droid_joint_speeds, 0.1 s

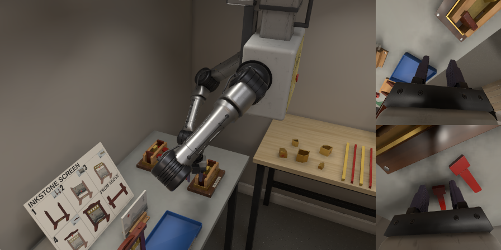R joints 56 4 -120 79 56 -56 -71, 347 29 26, 1 0 -100, 24 97 0, 46. L joints 41 55 -99 130 34 -75 23, 233 217 146, 0 0 -100, -89 -45 0, 40. Torso joints 560. Base. Camera -161 1259 1114, 32 -78 -53, -93 -38 0

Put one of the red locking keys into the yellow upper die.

[-0.06, -0.05, -0.06, -0.15, 0.01, 0.09, -0.03, 0.94, 0.00, 0.00, 0.00, 0.01, 0.00, -0.01, 0.01, 0.58, -0.003, 0.000, 0.000, 0.00]
